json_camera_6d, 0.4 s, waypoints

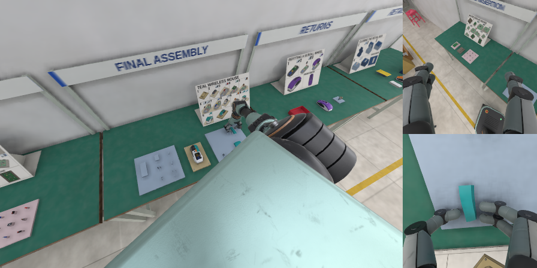R 230 -34 1005, 0 56 83, -94 28 -19, 30, tips 0 -24 130, 12 23 131, -12 23 131. L -450 175 19, -70 20 68, 41 -67 62, 126, tips 0 75 145, 12 -74 147, -12 -74 147. Base. Head -42 56. Camera 814, 0 -56 -83
{"right": {"position": [0.230, -0.034, 1.005], "rotation": [0.339, 0.776, -0.531, -0.941, 0.281, -0.191], "gripper": 0.030, "thumb": [0.000, -0.024, 0.130], "index": [0.012, 0.023, 0.131], "middle": [-0.012, 0.023, 0.131]}, "left": {"position": [-0.450, 0.175, 0.019], "rotation": [-0.580, -0.715, -0.391, 0.411, -0.671, 0.617], "gripper": 0.126, "thumb": [0.000, 0.075, 0.145], "index": [0.012, -0.074, 0.147], "middle": [-0.012, -0.074, 0.147]}, "base": [0.000, 0.000, 0.000], "head": [-0.733, 0.976]}

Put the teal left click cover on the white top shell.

{"right": {"position": [0.230, -0.034, 1.004], "rotation": [0.339, 0.776, -0.532, -0.941, 0.281, -0.190], "gripper": 0.020, "thumb": [0.000, -0.019, 0.130], "index": [0.012, 0.018, 0.131], "middle": [-0.012, 0.018, 0.131]}, "left": {"position": [-0.450, 0.175, 0.019], "rotation": [-0.581, -0.714, -0.391, 0.412, -0.672, 0.616], "gripper": 0.126, "thumb": [0.000, 0.075, 0.145], "index": [0.012, -0.074, 0.147], "middle": [-0.012, -0.074, 0.147]}, "base": [0.000, 0.000, 0.000], "head": [-0.733, 0.976]}
